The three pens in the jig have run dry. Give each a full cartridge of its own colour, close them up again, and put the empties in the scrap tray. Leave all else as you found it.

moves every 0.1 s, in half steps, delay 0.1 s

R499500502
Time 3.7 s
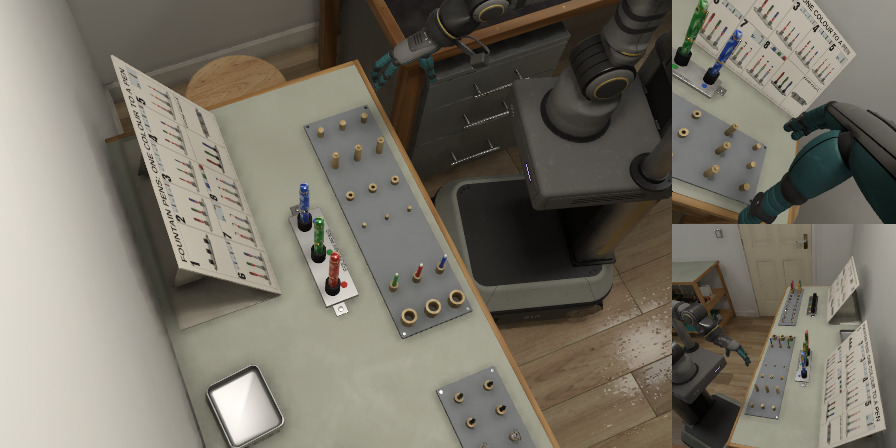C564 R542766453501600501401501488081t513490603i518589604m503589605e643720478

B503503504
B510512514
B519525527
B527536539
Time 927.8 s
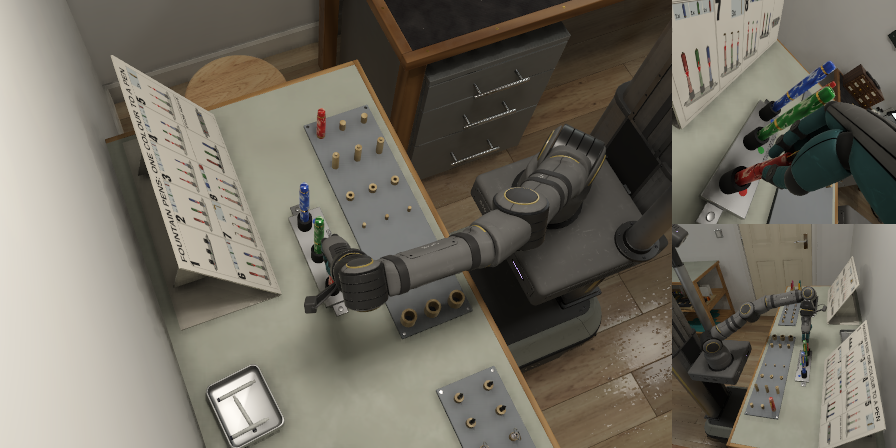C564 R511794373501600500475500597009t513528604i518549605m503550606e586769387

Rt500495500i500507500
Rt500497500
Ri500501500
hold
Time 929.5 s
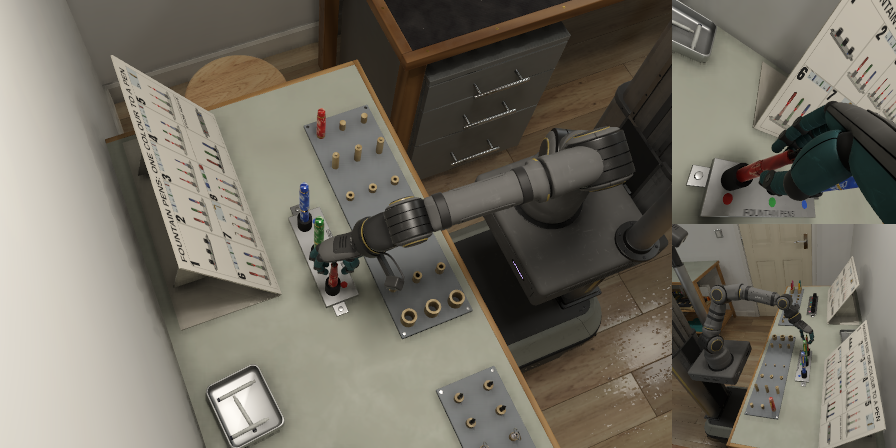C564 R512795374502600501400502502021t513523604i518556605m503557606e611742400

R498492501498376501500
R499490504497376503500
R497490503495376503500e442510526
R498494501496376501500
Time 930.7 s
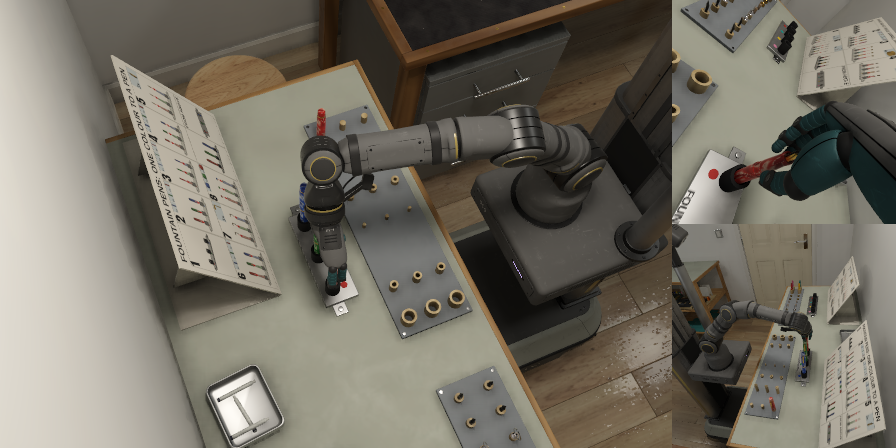C564 R511795374499600501515501401021t513523604i518556605m503557606e582749414

R501500502
hold
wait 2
Rt500505500i500495500m500494499
hold
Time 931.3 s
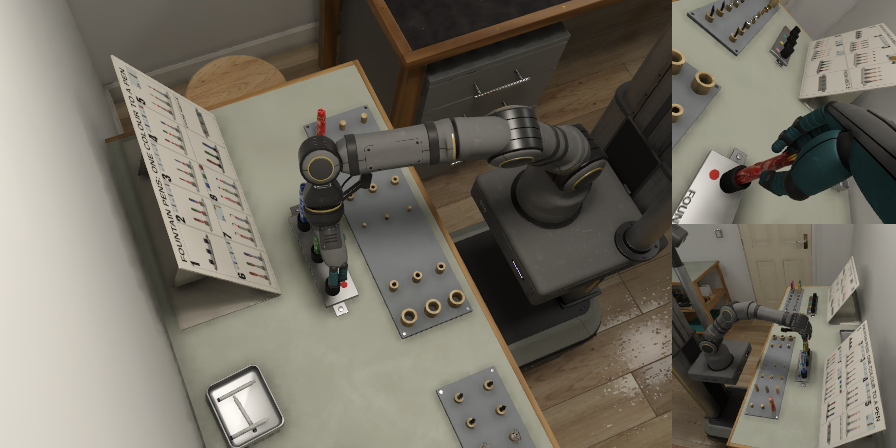C564 R512795374499600501516501401021t513523604i518556605m503556606e581750414

Ri500495500m500494500
Rt500504500i500495500m500495500
Rt500504500i500495500m500495500
Rt500504500i500494500m500495500
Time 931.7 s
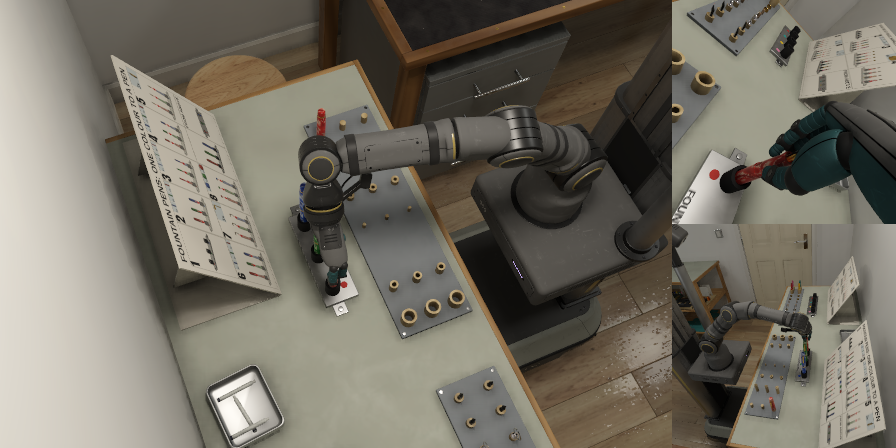C564 R512795374499600501516501401008t513528604i518549606m503549605e581750414

Rt500502499i500498499m500499499
Rt500507498i499495498m500498499
Rt501512496i499493497m500497498
Rt501513496i499492497m501496498
Rt501511496m501495498
Rt500508497m501496498
hold
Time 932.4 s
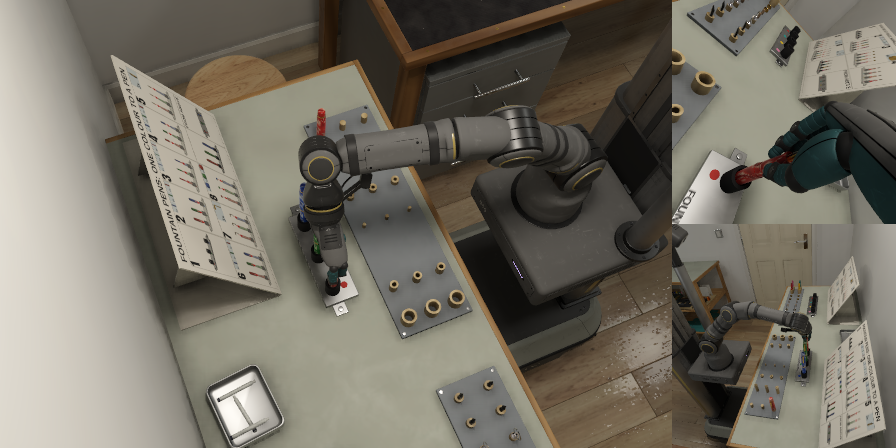C564 R512795374499600501516501401005t513530604i518547605m504548605e581750414

hold
R499498502500516500500i500493498
R499498502500534500500
R499498502500558500500
R499498502500578500500
R500498500500592500500t501510497
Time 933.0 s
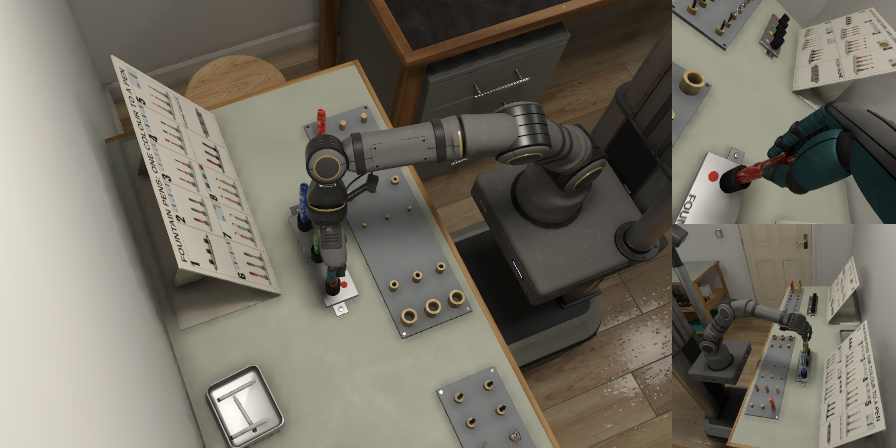C564 R512795374500600501502501400005t512530604i518547606m504548605e585747414

R500498500500598500500
R500496500500600500500t502510497e581460502
R500496500499600502500t502511497
R500498500499602502500i499493497m500495498
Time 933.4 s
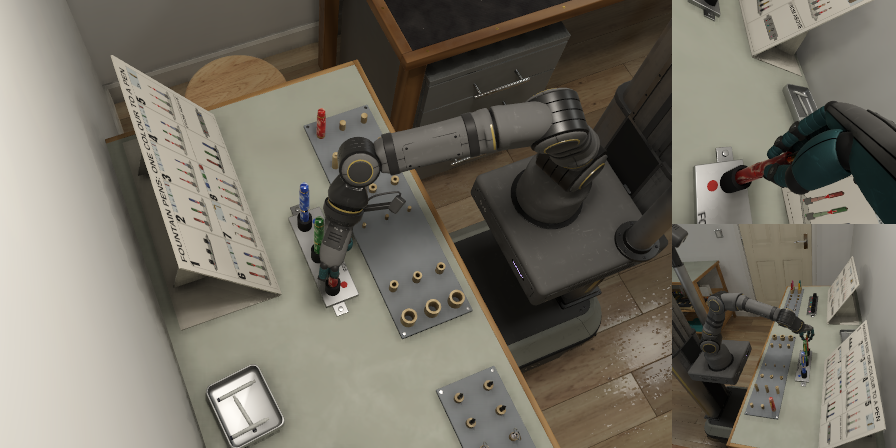C564 R512795374501600501453501412005t512530604i518547606m504548605e597739415

R500500500500602500500t503512496i499492497
R498500499500600500500t503513495i499491496m500494497
R498500499502600501500
R498500499502600501500t502512496e538520432
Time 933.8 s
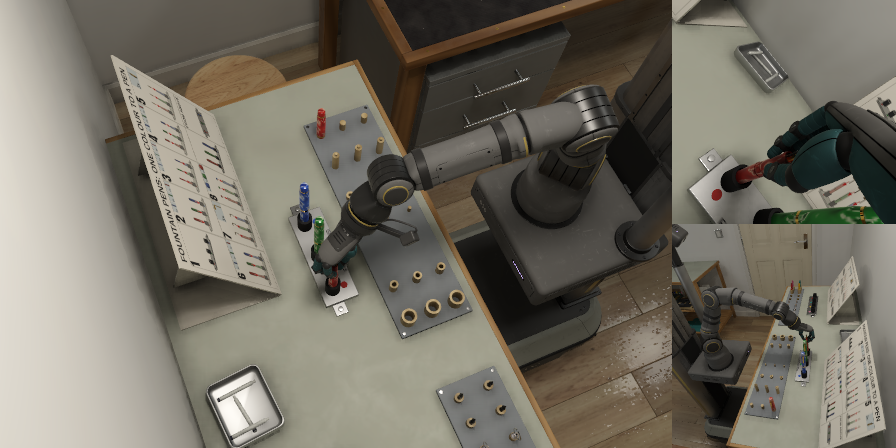C564 R512795374501600501414502450004t513531604i519547606m504548605e606736414

R500498500501602502500
R500498500501602502500
R500498500501602502500
R500498500502602501500
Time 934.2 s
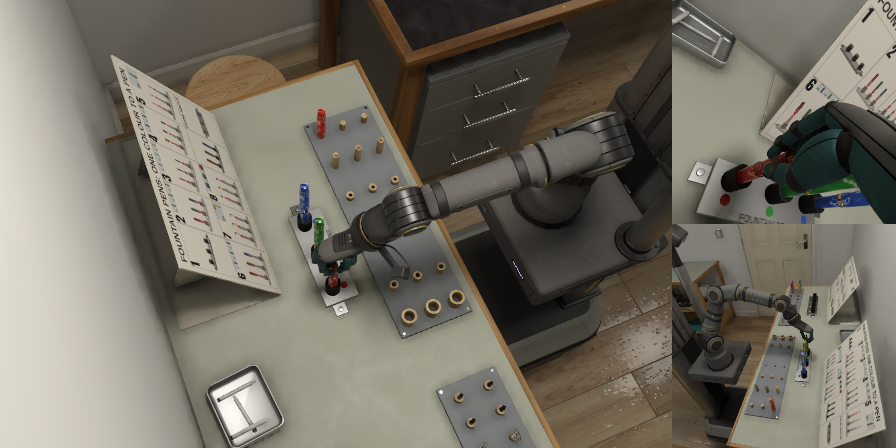C564 R512795374502600500400502502004t513531604i519547605m503548605e611740403

R500500500502602501500t501508498i498494498m500495499
R500500500502602501500
R500500500502602501500t501508497
R499500502502602501500t501510497i499492497m500495498
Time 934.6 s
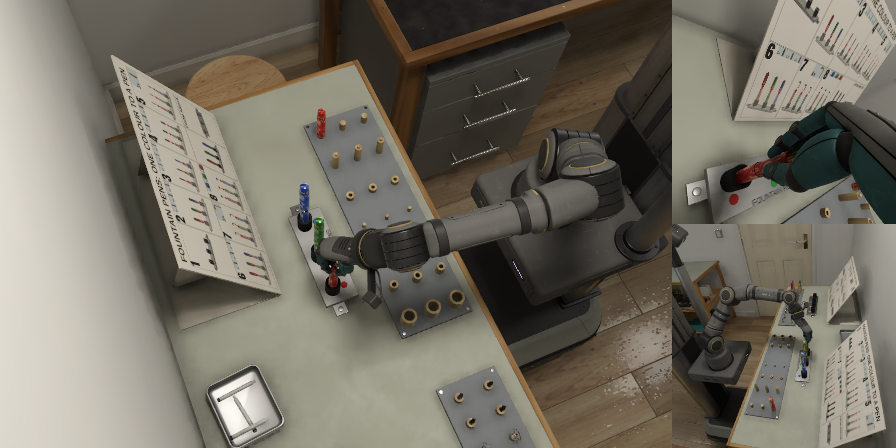C564 R512795373502600500416501554004t513531604i518548606m503548606e609751389

R499500502500600500500t502511496i499491496m501495497
R499500502500586500500t502512496i499490496
R501500502501568498500
R502500501501544498500m500494497
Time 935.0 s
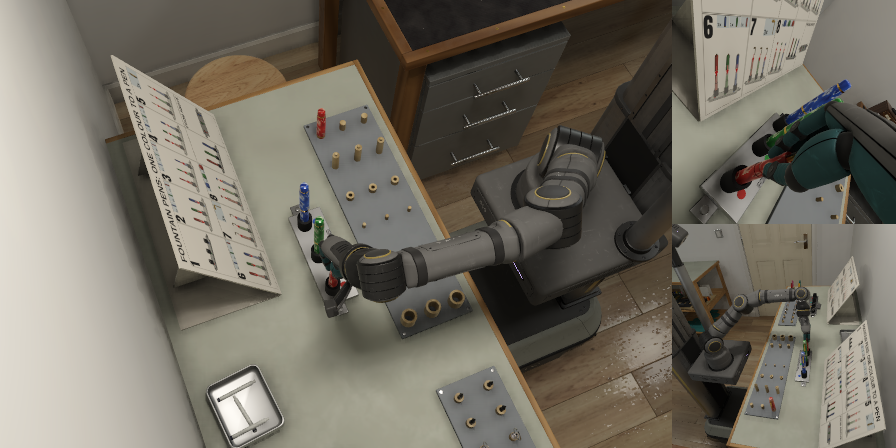C564 R512795373501600499456501590004t513531604i518547605m503548606e595763384

hold
Rt500508497i500493498m500495498
Rt500509497i500492497
Rt500510496i499491497m501495498
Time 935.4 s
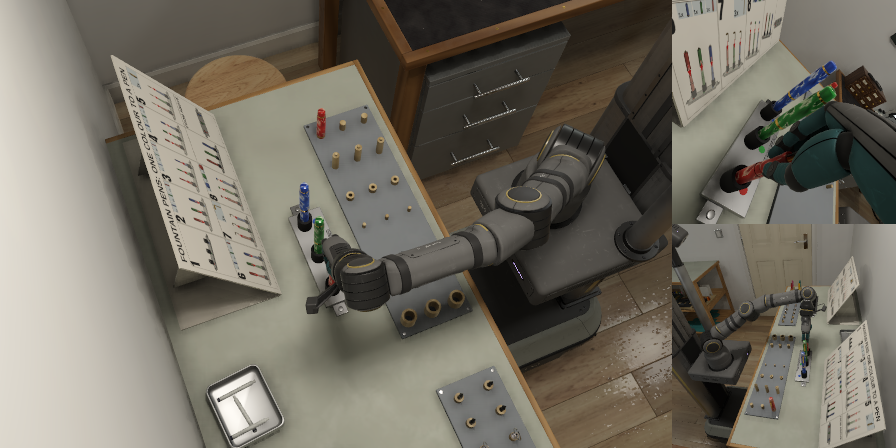C564 R511795373501600500474501596004t514531604i518548606m503548605e587768387

Rt501512496i499490496
Rt501509497i499493497m500496498
Rt500503499i500497499m500498499
Rt500499500i500501500m500501500
Rt500498500i500501500
Rt500498500i500502500m500502500
Rt500498500i500502500m500502500
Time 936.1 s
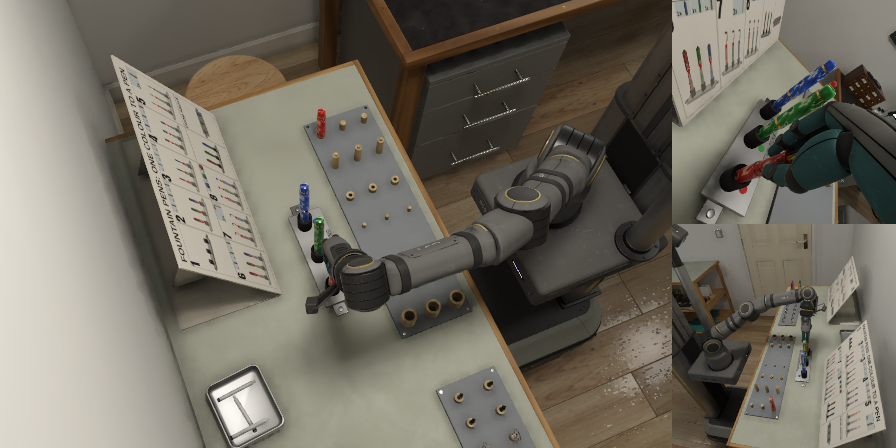C564 R512795373501600500474501597007t513529604i519549606m503549606e587768387

Rt500495500i500506500m500506500
Rt500494500i499507499m500506499
hold
Ri499502500m500502500
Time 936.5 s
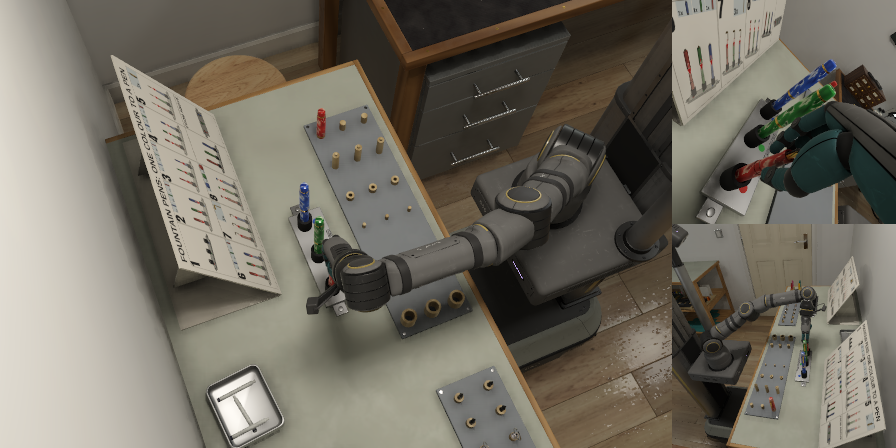C564 R512795373501600500474501596017t513525604i519555606m503554605e587768386

hold
Ri500499500
R499498502500496500500
R499498502500482500500
R499500502500460500500
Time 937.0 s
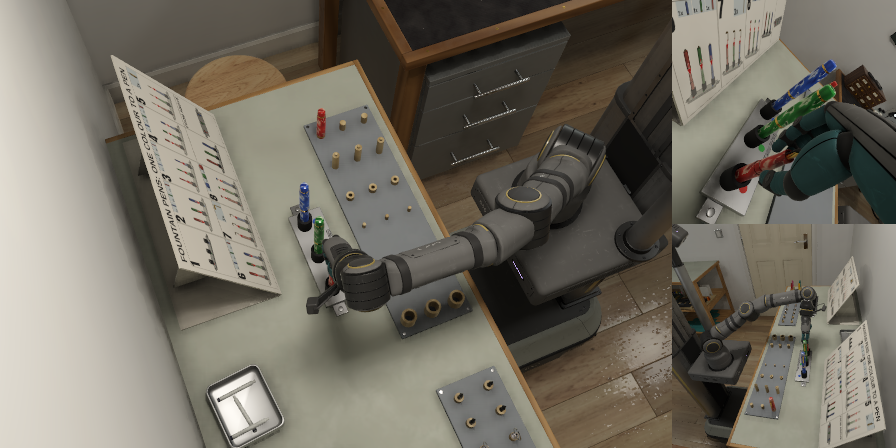C564 R512795373501600500473501596021t513523604i518556605m503556605e587767386

R499498502500430500500
R501498502500404500500e612426497
R501498502500388500500
R503500505499380502500
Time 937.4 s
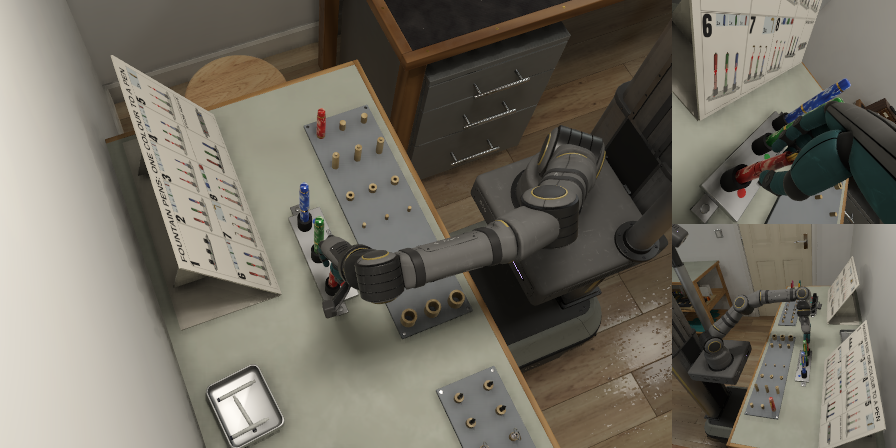C564 R512794373502600500446501584021t513523604i518556605m503556605e598760384

R503502505499376502500
R503502503499374502500
R503502503500374500500
R503502503500376500500
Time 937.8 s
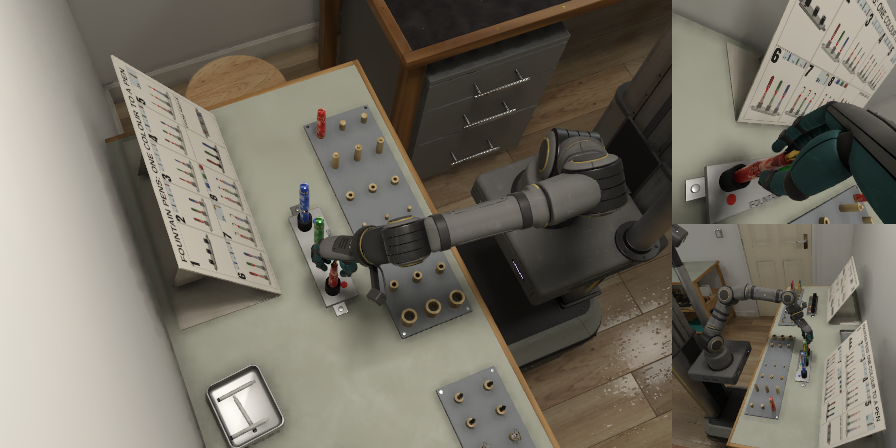C564 R512794374502600500406502533021t513523604i518556605m503556605e611746394

R501500502499376502500
R499496502498376501500
R497492503497376503500
R495492503497376503500
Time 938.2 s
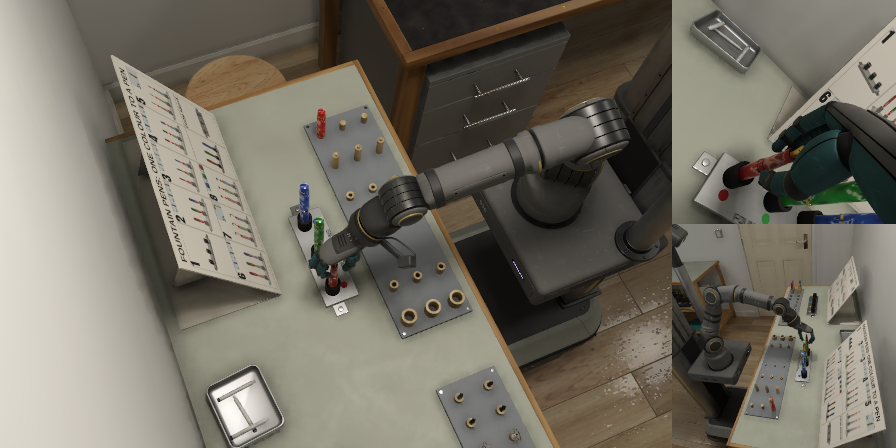C564 R513796374502600502406503467021t513523604i518556605m503556605e608737411

R493492502496376501500
R496494501496376501500e418534496
R496496501496374499500
R498498501494378498500
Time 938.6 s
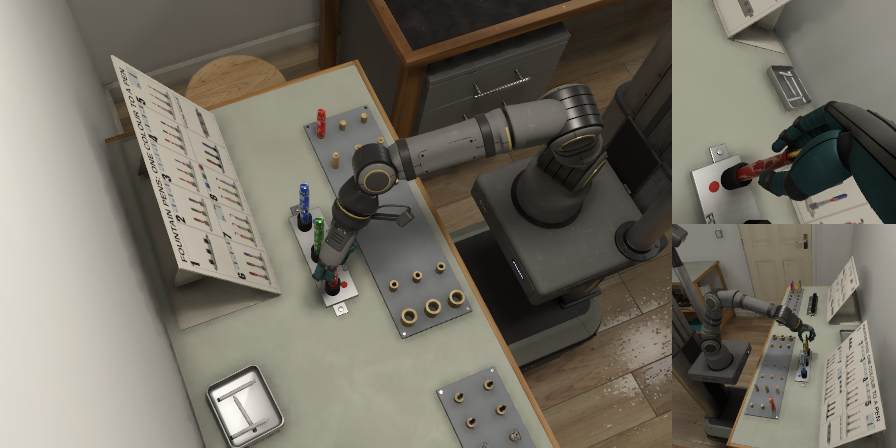C564 R512795374500600503446503416021t513523604i518556605m503556605e598738415

R498498501496392499500
R498500501497414497500
R499500502497444497500
hold
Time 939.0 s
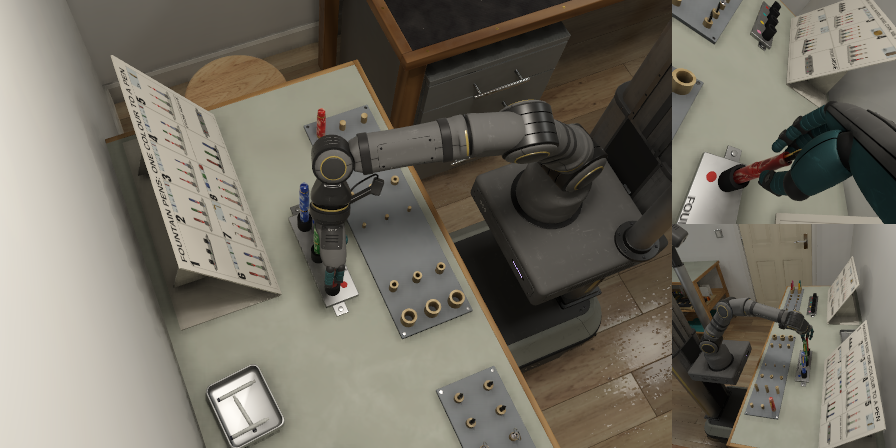C564 R511794374498600502504502400021t513523604i518556605m503556605e584747414

hold
hold
R499500502500500500500
hold
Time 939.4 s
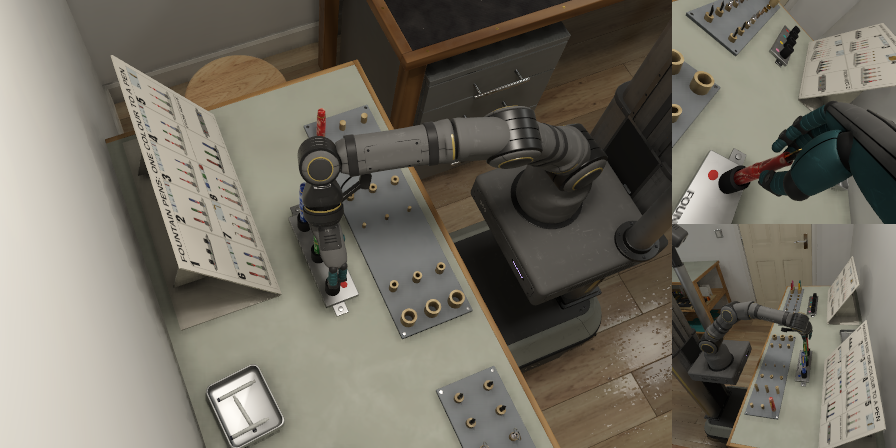C564 R511795374500600500516501401021t513523604i518556605m503556605e580750414

Rt500502500i500498500m500497500
Rt500504500i500496500m500495500
Ri500496500m500495500
Rt499504500i500496500m500495500
Rt499503500i500496500m500495500
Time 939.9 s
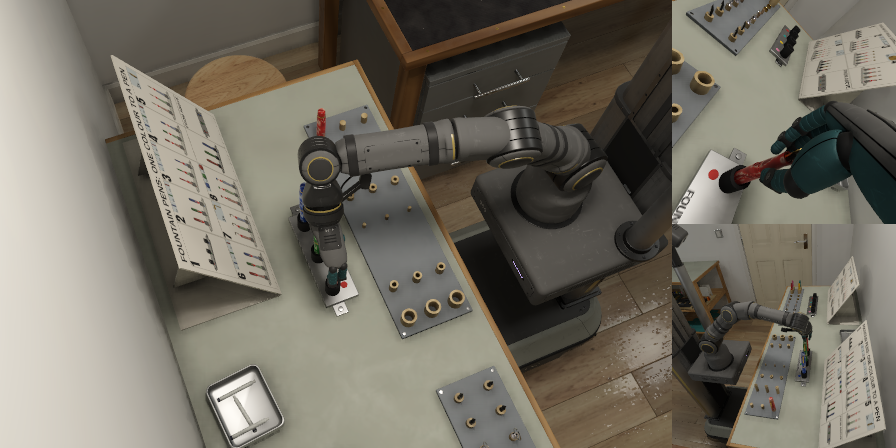C564 R511795374499600501516501401014t513525604i518553605m503552605e581750414

Rt500503500i500496500m500495500
Rt500504500i500495500m500494500
Rt500499500i500495500m500494500
Rt500504499i500498499m500499499
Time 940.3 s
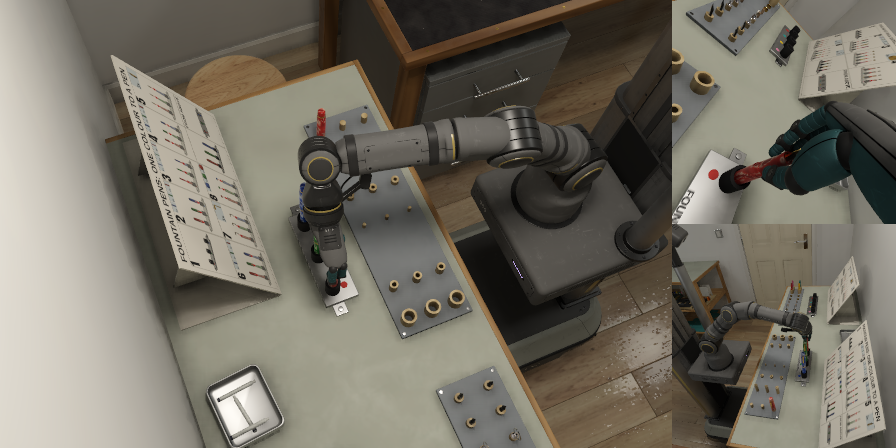C564 R511795374499600501516501401007t513528605i518549606m503547606e581750414

Rt501510497i499495498m501498498
Rt501513496i499495497m501498497
Rt501511496i499494497
Rt501512496i499492497m500495498
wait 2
R499498502500516500500t501512496i500491497
